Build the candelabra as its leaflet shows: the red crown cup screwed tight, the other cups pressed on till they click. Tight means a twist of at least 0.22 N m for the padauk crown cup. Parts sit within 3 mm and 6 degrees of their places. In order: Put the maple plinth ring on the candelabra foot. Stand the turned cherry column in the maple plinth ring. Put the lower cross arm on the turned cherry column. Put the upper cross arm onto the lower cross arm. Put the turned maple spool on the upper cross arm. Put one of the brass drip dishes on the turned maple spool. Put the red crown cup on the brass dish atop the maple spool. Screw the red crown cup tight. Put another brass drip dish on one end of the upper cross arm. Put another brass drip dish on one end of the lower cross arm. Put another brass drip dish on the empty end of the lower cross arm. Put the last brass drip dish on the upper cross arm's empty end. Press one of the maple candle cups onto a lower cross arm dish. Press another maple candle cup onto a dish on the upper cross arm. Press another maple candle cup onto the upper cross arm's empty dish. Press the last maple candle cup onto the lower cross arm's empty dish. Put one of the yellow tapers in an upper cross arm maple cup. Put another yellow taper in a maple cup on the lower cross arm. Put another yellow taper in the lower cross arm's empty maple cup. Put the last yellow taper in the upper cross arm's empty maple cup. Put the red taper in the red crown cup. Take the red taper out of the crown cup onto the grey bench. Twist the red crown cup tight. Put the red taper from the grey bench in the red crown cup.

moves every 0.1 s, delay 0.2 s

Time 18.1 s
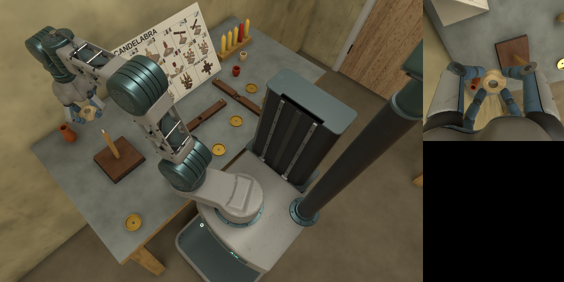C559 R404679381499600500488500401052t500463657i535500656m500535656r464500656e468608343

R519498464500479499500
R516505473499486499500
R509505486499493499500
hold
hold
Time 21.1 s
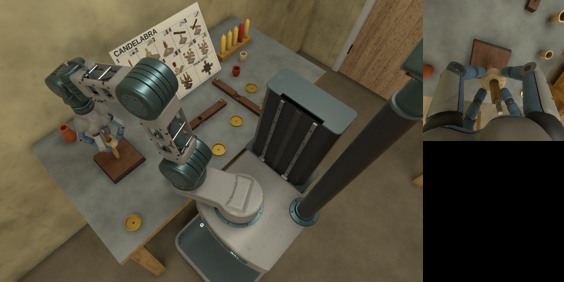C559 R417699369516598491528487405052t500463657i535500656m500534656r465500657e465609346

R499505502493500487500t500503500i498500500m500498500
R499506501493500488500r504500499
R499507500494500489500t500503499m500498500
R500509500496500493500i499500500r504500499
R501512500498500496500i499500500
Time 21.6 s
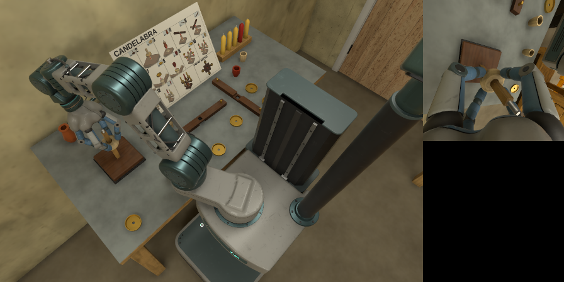C559 R416701369539590479522468408047t500465657i532500656m500532656r466500657e450618353

R502516499t500502500
R502520499
R502522499
R501524499
R501523499
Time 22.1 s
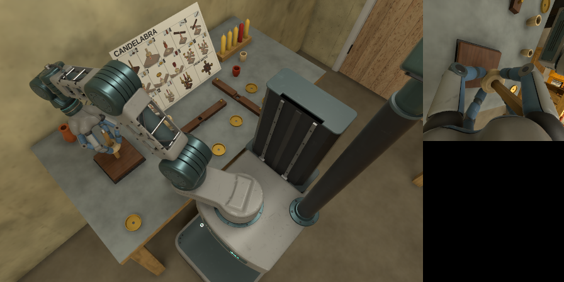C559 R416709369544587477521465409046t500466657i531500656m500531656r466500657e446622356

R501521499
R501516499
R501513500
R501509500
R501506499
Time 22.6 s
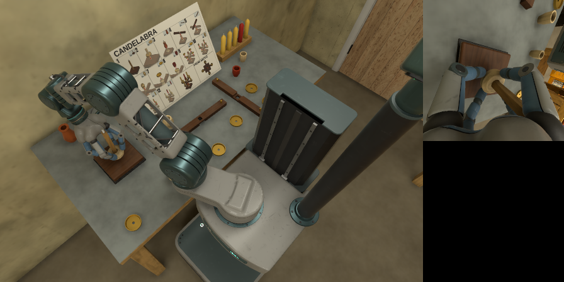C559 R416719369544586476521465409046t500466657i531500656m500531656r466500657e443625358

hold
R501501499500500500500
hold
hold
R501499500t500501500r502500500
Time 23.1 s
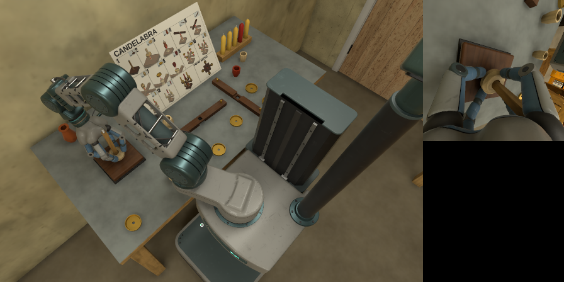C559 R416721369544587476521465409046t500466657i531500657m500531656r466500657e443626358

R501497500t500499500i499500500r499500500
Rt500498500i502500500m500502500r498500500
R501497499t500496500i505500500m500505500r496500500
R500495499t500491500i511500501m500511501r491500500
R500491500t500491500i511500501m500511501r490500500
R500481500t500495500r494500501
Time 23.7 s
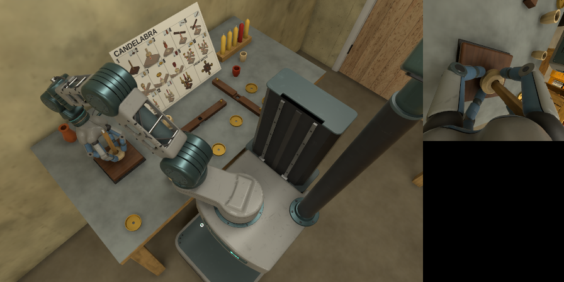C559 R417720369544587476521465409052t500462657i534500657m500534656r463500657e443625358

R500471500m500505500r498500500
R500463500i502500500
R500459500501500502500
R501458500505500510500
R504460499510500518500e546468475
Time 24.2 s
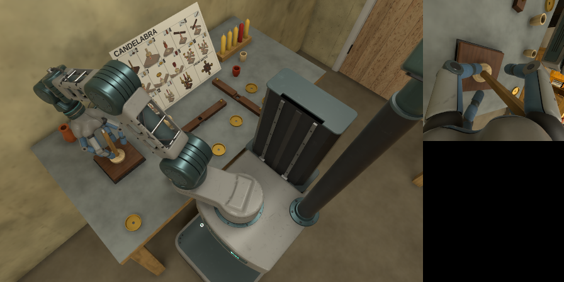C559 R417706369543587477521465409070t500455657i544500658m500544657r456500657e449619355

R506460498512500523500
R504461497513500524500
R502462498511500520500
R500463500508500514500
R489468505504501507500
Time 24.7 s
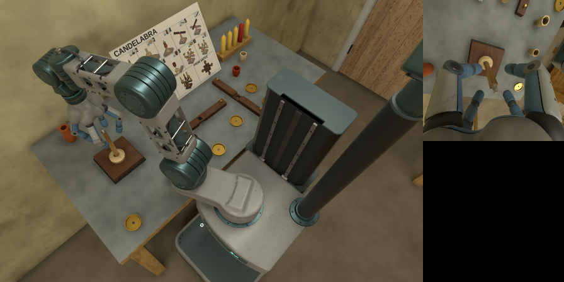C559 R417685369509599495529492405070t500455657i544500658m500544657r456500657e477606340

R476475511501503502500
R462490520500505499500
R453505525500506499500t500505500i495500500m500496500r504500500
R450523525500507500500
R450536524500508500500t500505500i495500500m500496500r504500500
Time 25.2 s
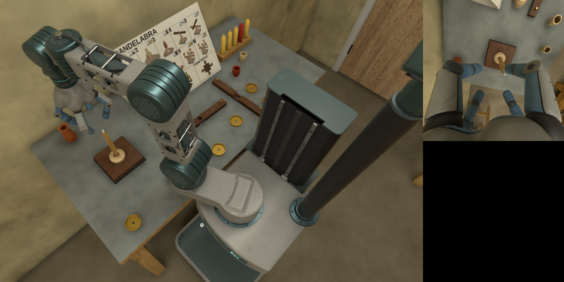C559 R406673375500600500524500403070t500455657i544500658m500544657r456500657e468608344

R452543522500509500500t500505500i495500500m500496500r504500500
R453546520500510501500i497500500m500496500r504500500
R455548519500509501500t500504499i494500498m500495499r505500499
R458548518500508501500t500512496i482500494m500482495r518500495
R466543514501507501500t500499500i500500501m500499500r501500500
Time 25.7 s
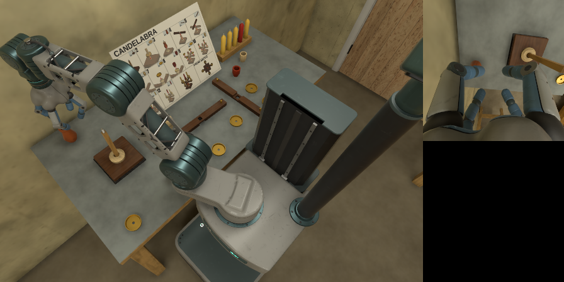C559 R380692386501600500509499400055t500464657i537500657m500538657r462500657e442625356

R475535510501505501500i505500502m500503502
R487520505r492500503
R495509502t500498501
hold
Rm500501500
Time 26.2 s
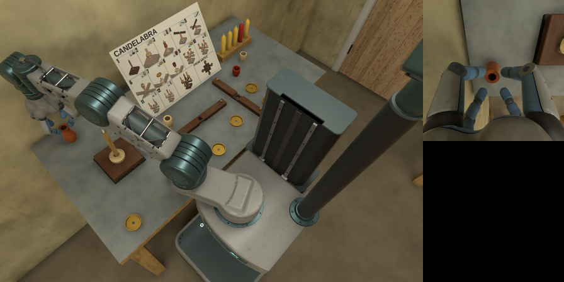C559 R367708392501600500500500400053t500464657i535500657m500535657r465500657e432641361

R500502500
R500509500
R500516500
R500518500
R500515500t500505500i495500500m500495500r506500500
